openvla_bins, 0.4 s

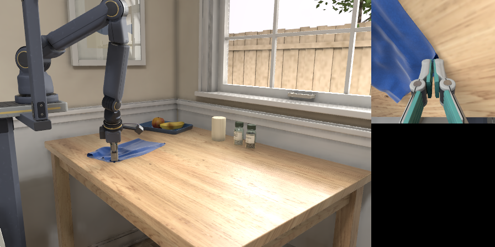R -267 124 1158, -8 85 53, 18 53 -83, 1. Camera 381, 0 -98 -20

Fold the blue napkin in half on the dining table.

128 127 132 79 129 117 0
